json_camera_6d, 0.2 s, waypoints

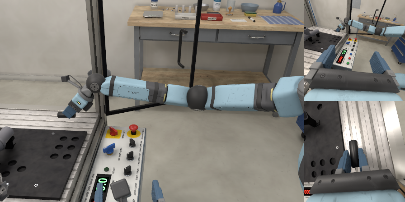R -334 44 1123, -69 65 31, 5 -38 92, 23. L -45 175 529, -14 -44 89, 99 0 15, 94. Camera 1473, 2 -87 -50
{"right": {"position": [-0.334, 0.044, 1.123], "rotation": [-0.720, -0.655, -0.231, 0.054, -0.384, 0.922], "gripper": 0.023}, "left": {"position": [-0.045, 0.175, 0.529], "rotation": [0.060, -0.900, -0.432, 0.989, -0.005, 0.148], "gripper": 0.094}}

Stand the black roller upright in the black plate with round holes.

{"right": {"position": [-0.331, 0.034, 1.109], "rotation": [-0.743, -0.666, -0.068, 0.166, -0.282, 0.945], "gripper": 0.013}, "left": {"position": [-0.045, 0.175, 0.529], "rotation": [0.060, -0.900, -0.432, 0.989, -0.005, 0.148], "gripper": 0.094}}
